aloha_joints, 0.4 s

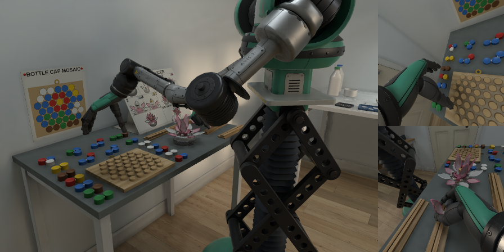R joints -19 57 -4 72 111 -86 -73, 177 -404 40, -57 34 -75, 55 84 -4, 13, tips 15 26 124, 15 64 126, 6 43 72, -10 40 64, -22 39 58. L joints 45 15 -56 85 14 -76 53, 550 14 166, 0 0 -100, -100 0 0, 96, tips 15 12 123, 21 -106 124, 4 -106 125, -13 -107 122, -28 -104 102. Torso joints 357. Base. Camera 279 882 476, 0 -95 -32, -100 0 1
[0.779, 0.264, -0.977, 1.486, 0.242, -1.331, 0.924, 1.00, 0.015, 0.012, 0.123, 0.021, -0.106, 0.124, 0.004, -0.106, 0.125, -0.013, -0.107, 0.122, -0.028, -0.104, 0.102, -0.340, 1.002, -0.068, 1.260, 1.932, -1.503, -1.269, 0.13, 0.015, 0.026, 0.124, 0.015, 0.064, 0.126, 0.006, 0.043, 0.072, -0.010, 0.040, 0.064, -0.022, 0.039, 0.058, 0.357, 0.000, 0.000, 0.000]

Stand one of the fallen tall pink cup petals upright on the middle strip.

[0.779, 0.264, -0.977, 1.485, 0.242, -1.331, 0.924, 1.00, 0.015, 0.012, 0.123, 0.021, -0.106, 0.124, 0.004, -0.106, 0.125, -0.013, -0.107, 0.122, -0.028, -0.104, 0.102, -0.319, 0.990, -0.083, 1.239, 1.920, -1.505, -1.279, 0.09, 0.014, 0.029, 0.124, 0.015, 0.061, 0.125, 0.006, 0.043, 0.072, -0.010, 0.040, 0.064, -0.021, 0.039, 0.058, 0.357, 0.000, 0.000, 0.000]
